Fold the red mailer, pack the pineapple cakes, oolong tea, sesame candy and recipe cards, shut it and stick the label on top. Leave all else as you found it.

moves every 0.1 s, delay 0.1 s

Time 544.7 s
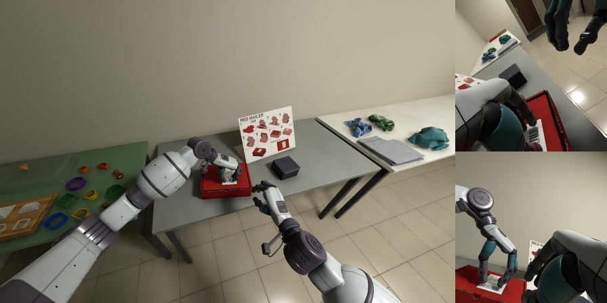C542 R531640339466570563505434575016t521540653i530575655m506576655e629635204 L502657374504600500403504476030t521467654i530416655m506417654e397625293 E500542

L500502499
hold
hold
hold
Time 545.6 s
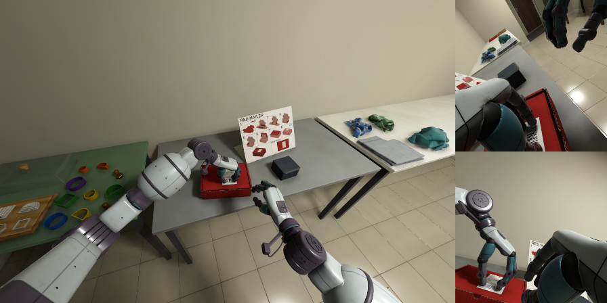C542 R531640340466570563505434575016t521540653i530575655m506576655e629635204 L502659374504600500403504476030t521467653i530416655m506417654e397626293 E500542

R500501501 L500508500
hold
hold
L500507500
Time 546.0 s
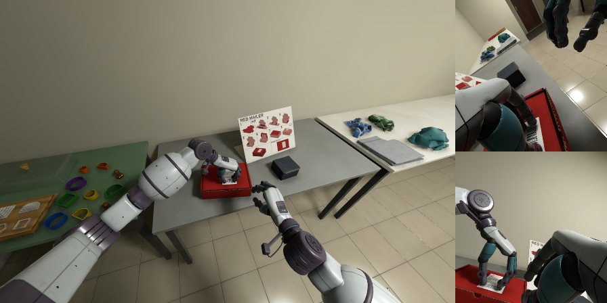C542 R531640339466570563505434575016t521540653i530575655m506576655e628635204 L502659374503600500403503476030t521467653i530416655m506417654e397625294 E500542

hold
Lt500501500
L500506500
hold
L500507500
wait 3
L501507500
L501507500500500500500
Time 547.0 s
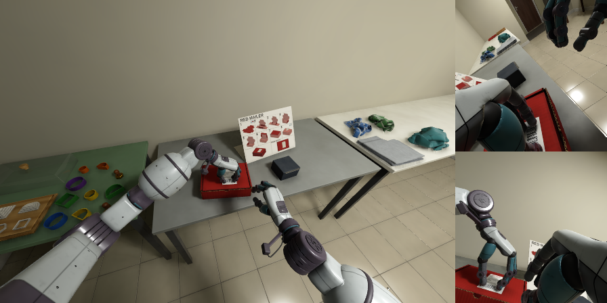C542 R531640339466570563505434575016t521540653i530575655m506576655e629635204 L502659374503600500403503476030t522467653i530416655m506417654e397625294 E500542

L501507500500500502500
L502507500500500502500
L502507500500500502500
L501507499500500503500t499500501
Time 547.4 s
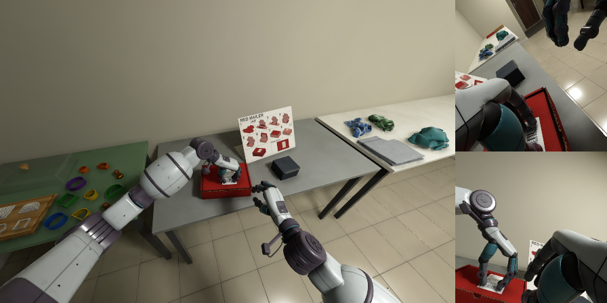C542 R531640339466570563505434575016t521540653i530575655m506576655e628635204 L503659374500600500403500476031t522468653i530418654m506417654e398625295 E500542

hold
Lt499499500
Lm500500501
hold
L500508500t500498500
Li501498501
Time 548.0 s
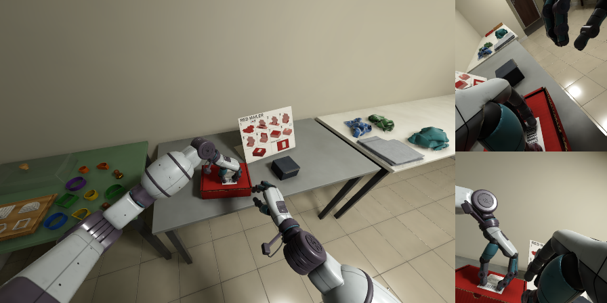C542 R531640339466570563505434575016t521540653i530575655m506576655e629635204 L503659375499600500403499476030t521468654i530418654m506418654e399625295 E500542

Lm500499501
Lt500498499i501497501
hold
L499508499m500498501
Li500496501
L499505499t500501500
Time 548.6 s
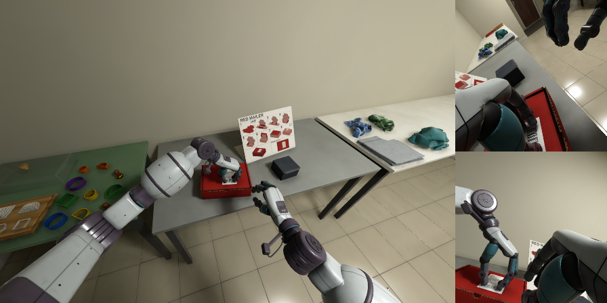C542 R531640339466570563505434575016t521540653i530575655m506576655e628635204 L503659375499600500403499476028t521466653i530418654m506418654e398625295 E500542

L500500499i500496501
L500495499m500498501
L501490499
L500488504i500501500m500500499
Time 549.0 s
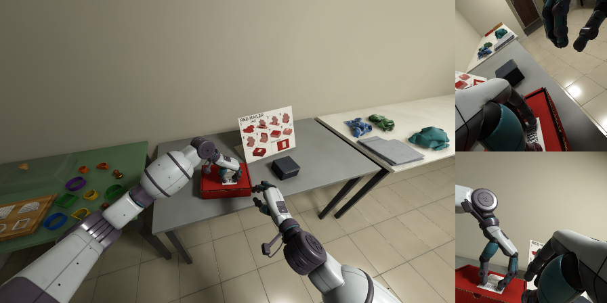C542 R531640339466570563505434575016t521540653i530575655m506576655e629635203 L503658374498600500403498476032t521467653i530414655m506416655e398624295 E500542

L499492511i500502499m500501499
L498498518
L498502522499501501500
L498502524
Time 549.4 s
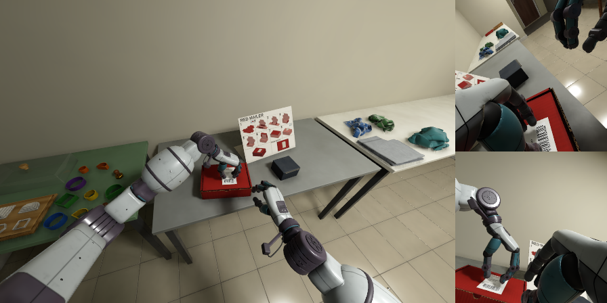C542 R531640339466570563505434575016t521540653i530575655m506576655e629635204 L502655380497600499403497476031t521467653i530416654m506416654e401621300 E500542

L497501524500500501500
L497501524
L497501524
L497503519500500501500
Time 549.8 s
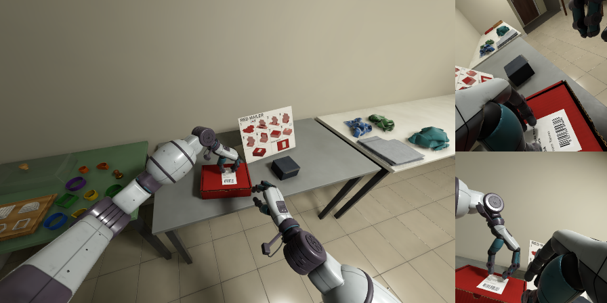C542 R531640339466570563505434575016t521540653i530575655m506576655e628635204 L501655389497600499403497476031t521467653i530416654m506416654e404619304 E500542

L498504510
L500505503
L500505500
L500504499
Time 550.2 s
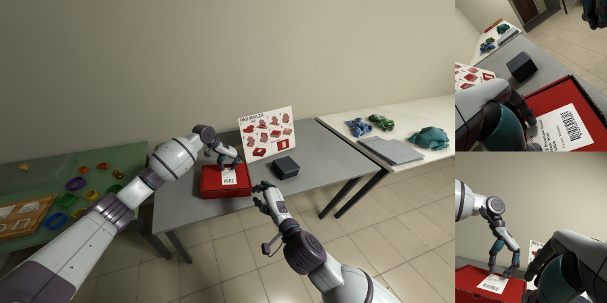C542 R531640339466570563505434575016t521540653i530575655m506576655e628635203 L500657393496600499403496477031t521467653i530416654m506416654e406618306 E500542

hold
hold
hold
L500501500
L500504500
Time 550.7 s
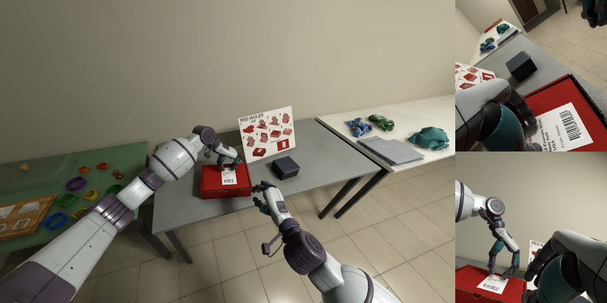C542 R531640339466570563505434575016t521540653i530575655m506576655e629635203 L500657393496600499403496477031t521467653i530416654m506416654e406618306 E500542

L500506500
L500508500
L500508500
L499509500i500500501
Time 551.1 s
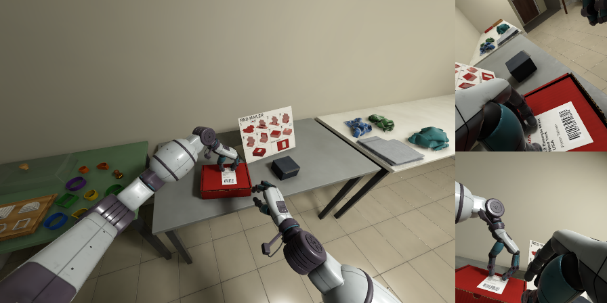C542 R531640339466570563505434575016t521540653i530575655m506576655e629635204 L501659393496600499403496477030t521467653i530417654m506417654e407619306 E500542

Lm500499501
Li500498501
hold
Lm500498501
Li500497501
Li500496501
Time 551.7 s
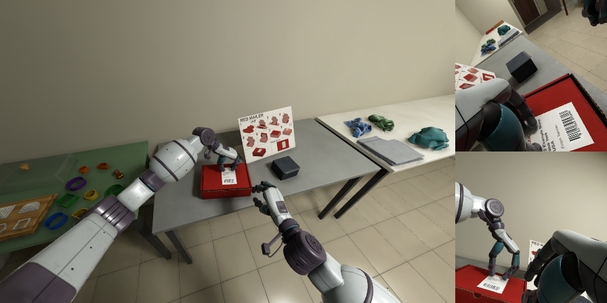C542 R531640339466570563505434575016t521540653i530575655m506576655e628635204 L501659394497600500403497477029t521467653i530419654m506418654e407619306 E500542

hold
Li499496502m500497502
L498508500i499495502
hold
Li500495501
L499509500i500495501
hold
L499508500i500494501
L499507500
L499505500
L499504500
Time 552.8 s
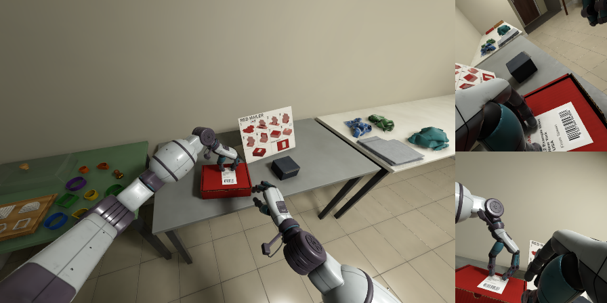C542 R531640339466570563505434575016t521540653i530575655m506576655e629635204 L501658393497600500403497477030t521467653i530418655m506417655e407619306 E500542

L500503500m500498501
L500503500
hold
L499502500
L497502500i500497500m500499500
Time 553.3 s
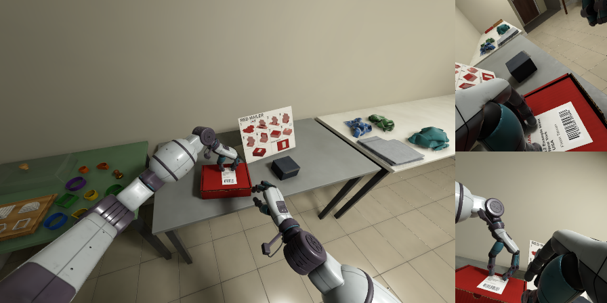C542 R531640339466570563505434575016t521540653i530575655m506576655e629635204 L500658393496600499403496477031t521467653i530415655m506416655e406619305 E500542

L496503500
L495503500i500499500
L494503500i500501500m500501500
L494503500i500503499
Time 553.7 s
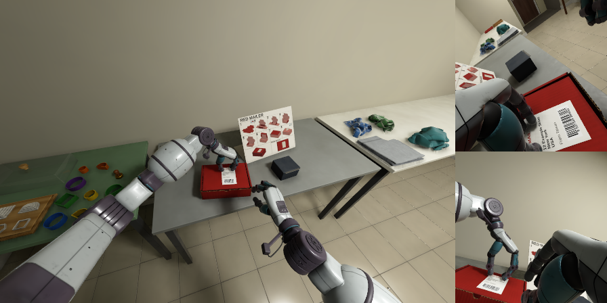C542 R531640339466570563505434575016t521540653i530575655m506576655e628635204 L499658393496600499403496477034t521467653i530412655m506415655e406619305 E500542

L494503500i500505499m500502499
L494503500i500505499
L494502499i500503500m500501500
L495502499i500502500
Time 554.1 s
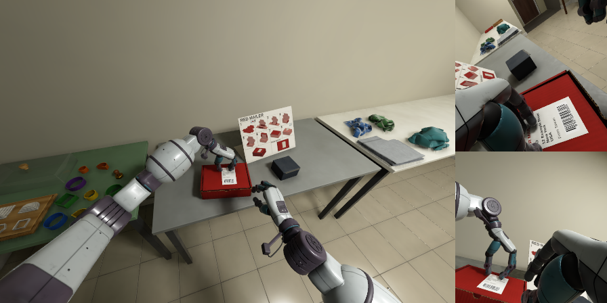C542 R531640339466570563505434575016t521540653i530575655m506576655e629635204 L497658393496600499403496477031t521467653i530416654m506417654e404619304 E500542

Li500502500
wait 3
L499503500
hold
hold
L500503500
L501503501
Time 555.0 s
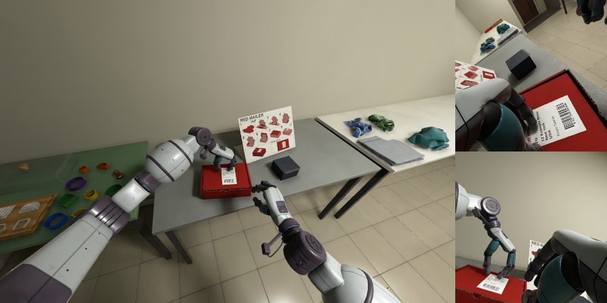C542 R531640339466570563505434575016t521540653i530575655m506576655e628635204 L496658393496600499403496477030t521467653i530418654m506417654e403619304 E500542

L502503501i500499500m500499500
L502503500
L503503500
L504503500i500497501
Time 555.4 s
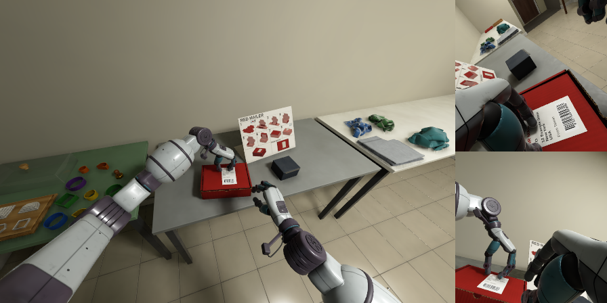C542 R531640339466570563505434575016t521540653i530575655m506576655e629635204 L497658393496600499403496477028t521467653i530419654m506418654e404619304 E500542

L505502500i500496501
L505502500i501495501m500497501
L505503501i501494502
L504503501m499497502
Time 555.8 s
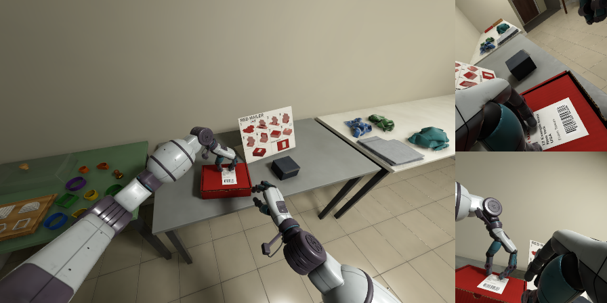C542 R531640339466570563505434575016t521540653i530575655m506576655e629635204 L498658393496600499403496477029t521467653i530419654m506417654e405619305 E500542

L504503500
Li500494501
hold
Li499494501m500497501
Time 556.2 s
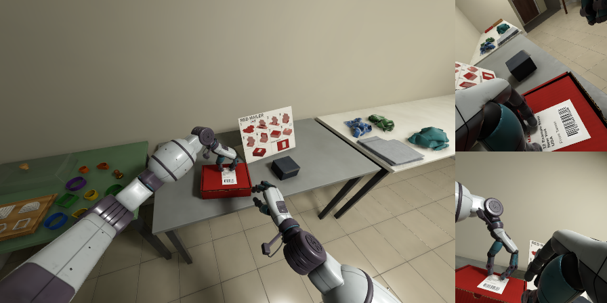C542 R531640339466570563505434575016t521540653i530575655m506576655e629635204 L499658393496600499403496477029t521467653i530418655m505417654e406619305 E500542

L501503500
L503504500m501497501
L506504499500500501500
L509505498500500502500i500495501
L510505497
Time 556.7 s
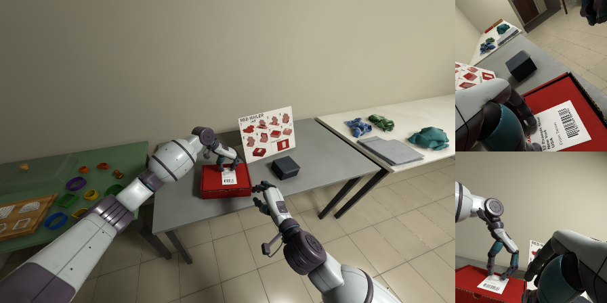C542 R531640339466570563505434575016t521540653i530575655m506576655e629635204 L500658393496600499403496477030t521467653i529417655m506417655e406619305 E500542

L508505497500500502500i500494501
hold
L499506498i501493501
L495506498499501501500
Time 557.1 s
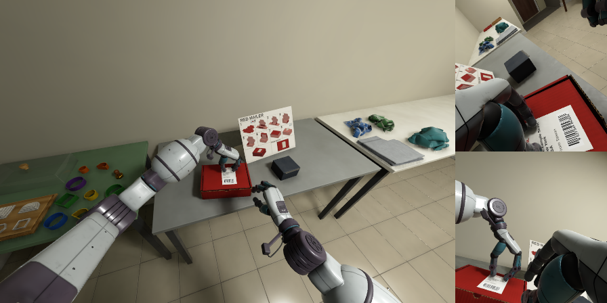C542 R531640339466570563505434575016t521540653i530575655m506576655e629635204 L502658392494600500403495476030t521467653i529418654m506417655e408619306 E500542

L491505498
L488506498
L486506498i501499500
L485506499i500504500m500501499
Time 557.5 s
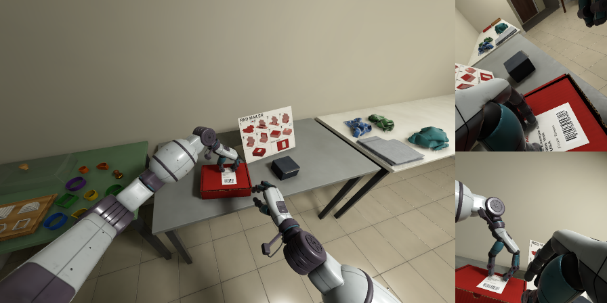C542 R531640339466570563505434575016t521540653i530575655m506576655e628635204 L500658392495600500403495477035t521467653i530409655m506414655e405619305 E500542

L484506499i500508500m500502499
L484505499i500509499
L485505499i500510499
L486505499i500509499
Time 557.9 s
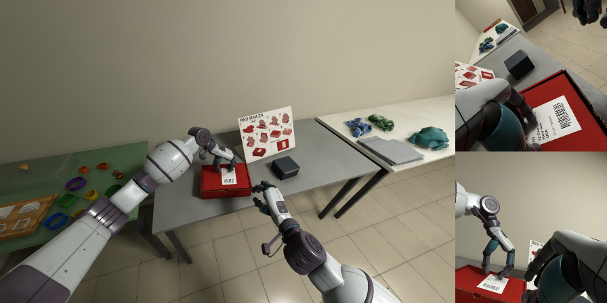C542 R531640339466570563505434575016t521540653i530575655m506576655e628635204 L494658391495600499403495477033t521467653i530413655m506416654e401619303 E500542

L486504499i499506499
L487504498i499504499
L490505496
L494505493
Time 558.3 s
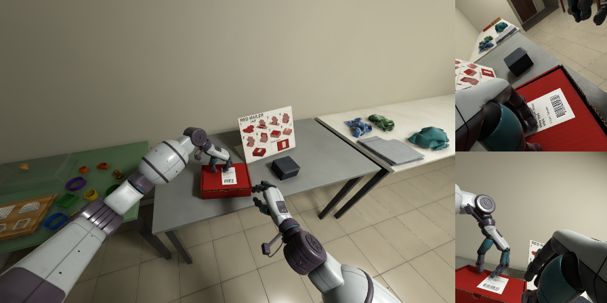C542 R531640339466570563505434575016t521540653i530575655m506576655e628635204 L489658391495600499403494477029t521467653i530419654m506416654e399618302 E500542

L496505491
L498506490i500499500
L499506489i500498501
L500506488i501497501
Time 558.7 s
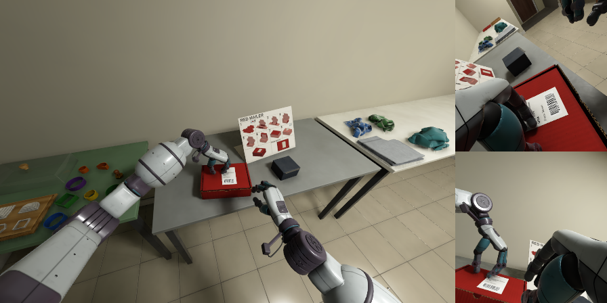C542 R531640339466570563505434575016t521540653i530575655m506576655e629635204 L488659387494600500403494477028t521467653i529421654m506417654e396619299 E500542

L501506488i501496501m499500501
L502506489499500501500
L504506491i501495501
L507506494i501494502m500498501
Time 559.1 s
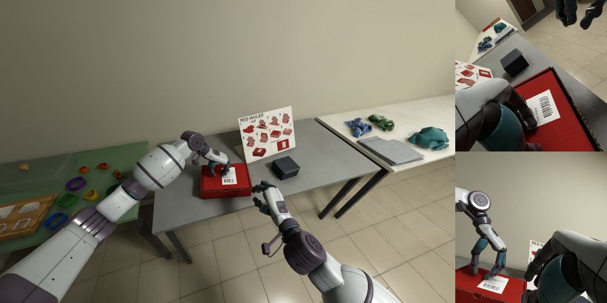C542 R531640339466570563505434575016t521540653i530575655m506576655e629635204 L488659384494600500403494477028t521467653i530420654m505418654e395620297 E500542

L510506497
L513506499i500493502
L515506500i500491502m501496502
L515506500i500490502
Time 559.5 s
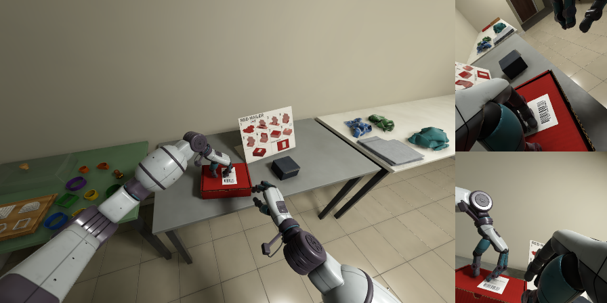C542 R531640339466570563505434575016t521540653i530575655m506576655e629635204 L492659383494600499403494477027t521467653i530421654m505419654e397621298 E500542

L514506500i500489502m500495502
L514507500i500489502
L514507501i500489502m500494502
L514507501i500489502
